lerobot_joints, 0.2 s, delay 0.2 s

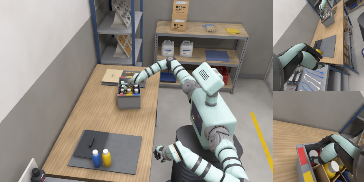R joints 54 97 -69 98 64 -52 117, 512 -544 155, 33 13 -94, 56 -83 8, 33, tips 13 16 104, 18 61 105, 3 63 105. L joints 28 100 1 120 147 -79 1, 363 280 341, 4 -4 -100, -50 86 -6, 12, tips 12 -27 105, 17 -52 105, 4 -51 106. Torso joints 303. Base. Camera 554 993 1307, -8 -80 -60, -99 11 -1
{"right_j1.pos": 54.4, "right_j2.pos": 96.6, "right_j3.pos": -69.1, "right_j4.pos": 97.5, "right_j5.pos": 63.8, "right_j6.pos": -52.1, "right_j7.pos": 117.4, "right_grip.pos": 41, "right_thumb_x.pos": 12.7, "right_thumb_y.pos": 16.3, "right_thumb_z.pos": 104.0, "right_index_x.pos": 17.8, "right_index_y.pos": 61.4, "right_index_z.pos": 105.2, "right_middle_x.pos": 3.3, "right_middle_y.pos": 63.1, "right_middle_z.pos": 104.9, "left_j1.pos": 27.8, "left_j2.pos": 99.8, "left_j3.pos": 1.3, "left_j4.pos": 120.2, "left_j5.pos": 147.5, "left_j6.pos": -79.0, "left_j7.pos": 0.7, "left_grip.pos": 15, "left_thumb_x.pos": 12.1, "left_thumb_y.pos": -27.1, "left_thumb_z.pos": 104.8, "left_index_x.pos": 17.5, "left_index_y.pos": -51.6, "left_index_z.pos": 105.4, "left_middle_x.pos": 3.5, "left_middle_y.pos": -51.5, "left_middle_z.pos": 105.6, "t1.pos": 302.6, "forward.pos": 0.0, "left.pos": 0.0, "turn_left.pos": 0.0}

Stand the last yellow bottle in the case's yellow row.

{"right_j1.pos": 60.5, "right_j2.pos": 98.6, "right_j3.pos": -65.2, "right_j4.pos": 102.0, "right_j5.pos": 72.6, "right_j6.pos": -60.9, "right_j7.pos": 111.6, "right_grip.pos": 54, "right_thumb_x.pos": 12.7, "right_thumb_y.pos": 11.3, "right_thumb_z.pos": 104.0, "right_index_x.pos": 17.8, "right_index_y.pos": 67.4, "right_index_z.pos": 105.2, "right_middle_x.pos": 3.3, "right_middle_y.pos": 68.1, "right_middle_z.pos": 104.9, "left_j1.pos": 28.1, "left_j2.pos": 99.7, "left_j3.pos": 0.9, "left_j4.pos": 120.1, "left_j5.pos": 147.4, "left_j6.pos": -79.1, "left_j7.pos": 0.7, "left_grip.pos": 15, "left_thumb_x.pos": 12.1, "left_thumb_y.pos": -26.9, "left_thumb_z.pos": 104.9, "left_index_x.pos": 17.5, "left_index_y.pos": -51.6, "left_index_z.pos": 105.4, "left_middle_x.pos": 3.6, "left_middle_y.pos": -51.5, "left_middle_z.pos": 105.6, "t1.pos": 302.6, "forward.pos": 0.0, "left.pos": 0.1, "turn_left.pos": 0.0}
